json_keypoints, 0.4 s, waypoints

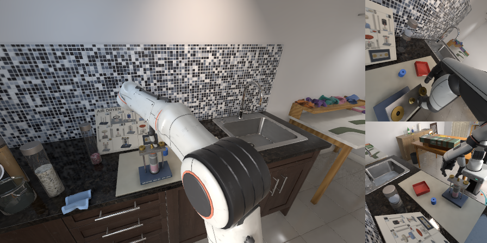R 644 94 197, -2 0 -100, 57 -82 -2, 30, tips 21 31 177, 22 103 178, 9 62 105, -14 57 94, -30 56 85. Camera 31 136 618, 86 -20 -46, -23 -97 0
{"arm": {"points": [646.8, 93.0, 316.9, 629.7, 114.4, 197.4, 658.3, 72.8, 196.5], "thumb": [21.2, 30.6, 176.7], "index": [21.8, 102.7, 178.3], "middle": [8.7, 61.9, 105.0], "ring": [-13.8, 57.1, 93.5], "little": [-30.1, 55.6, 84.9]}}

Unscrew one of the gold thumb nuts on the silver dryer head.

{"arm": {"points": [646.8, 93.0, 317.0, 632.5, 110.4, 197.3, 655.6, 76.8, 196.6], "thumb": [21.3, 37.1, 176.7], "index": [21.7, 94.5, 178.3], "middle": [8.7, 61.5, 104.9], "ring": [-13.8, 57.5, 93.2], "little": [-29.9, 55.7, 84.9]}}
